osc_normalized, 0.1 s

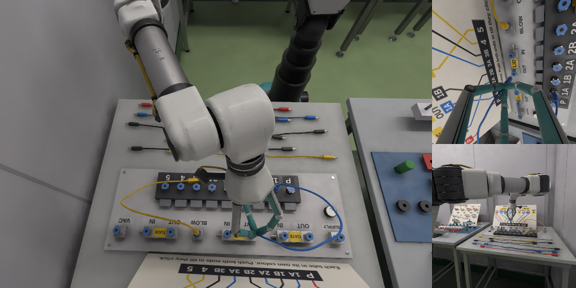R 719 -304 126, 43 15 -89, -69 69 -22, 0, tips 0 -4 200, 3 3 199, -5 4 200. Base. Camera 762 -381 654, -43 0 -90, 3 100 -1

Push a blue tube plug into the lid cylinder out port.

[0.000, 0.002, 0.004, 0.000, 0.000, 0.000, 0.66, 0.000, 0.000, 0.000, 0.000, 0.000, 0.000, 0.000, 0.000, 0.000, 0.000, 0.000, 0.000]
